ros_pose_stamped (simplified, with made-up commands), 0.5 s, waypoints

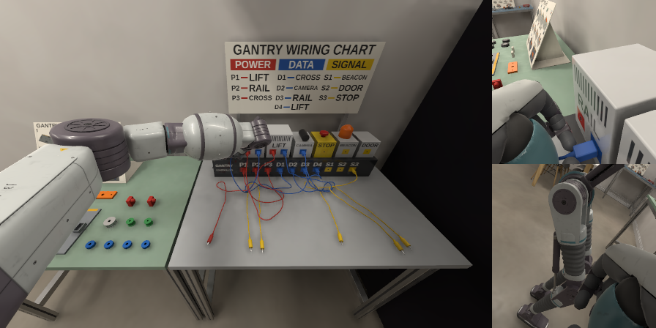R -25 -471 12, -4 0 -100, 2 100 0, 12, tips 24 36 133, 26 81 136, 8 54 93. L 878 69 136, 46 -2 -89, -5 -100 -1, 2, tips 22 -41 133, 27 -71 135, 9 -56 79. Base. Head 0 37. Camera 202 0 605, 80 0 -60, 0 -100 0
right_pose: {position: {x: -0.0249, y: -0.4710, z: 0.0120}, orientation: {x: -0.009, y: -1.000, z: -0.001, w: 0.018}}
right_gripper: {position: 0.0116}
right_thumb: {thumb_x: 0.0242, thumb_y: 0.0357, thumb_z: 0.1333}
right_index: {index_x: 0.0260, index_y: 0.0810, index_z: 0.1355}
right_middle: {middle_x: 0.0083, middle_y: 0.0545, middle_z: 0.0929}
left_pose: {position: {x: 0.8777, y: 0.0687, z: 0.1356}, orientation: {x: 0.971, y: -0.025, z: 0.239, w: 0.002}}
left_gripper: {position: 0.0019}
left_thumb: {thumb_x: 0.0222, thumb_y: -0.0413, thumb_z: 0.1330}
left_index: {index_x: 0.0270, index_y: -0.0715, index_z: 0.1353}
left_middle: {middle_x: 0.0088, middle_y: -0.0558, middle_z: 0.0789}
base: {forward: 0.0000, left: 0.0000, turn_left: 0.000}
head: {pan: 0.000, tilt: 0.647}

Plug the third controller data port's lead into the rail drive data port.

right_pose: {position: {x: -0.0238, y: -0.4710, z: 0.0120}, orientation: {x: -0.009, y: -1.000, z: -0.001, w: 0.019}}
right_gripper: {position: 0.0114}
right_thumb: {thumb_x: 0.0239, thumb_y: 0.0351, thumb_z: 0.1333}
right_index: {index_x: 0.0260, index_y: 0.0804, index_z: 0.1354}
right_middle: {middle_x: 0.0080, middle_y: 0.0546, middle_z: 0.0926}
left_pose: {position: {x: 0.8941, y: 0.0692, z: 0.1350}, orientation: {x: 0.970, y: -0.025, z: 0.240, w: 0.002}}
left_gripper: {position: 0.0001}
left_thumb: {thumb_x: 0.0262, thumb_y: -0.0593, thumb_z: 0.1240}
left_index: {index_x: 0.0300, index_y: -0.0545, index_z: 0.1253}
left_middle: {middle_x: 0.0088, middle_y: -0.0559, middle_z: 0.0790}
base: {forward: 0.0001, left: 0.0002, turn_left: 0.000}
head: {pan: -0.003, tilt: 0.647}
